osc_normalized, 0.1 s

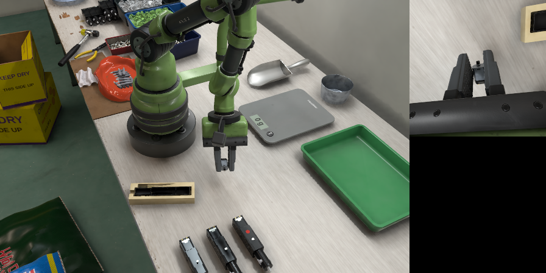R 218 69 62, 35 -15 -93, -39 -92 0, 18. Camera 755 -231 696, -67 32 -67, 43 90 -1

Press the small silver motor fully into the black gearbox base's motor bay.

[-0.013, -0.072, 0.001, 0.008, 0.002, -0.229, 0.78]
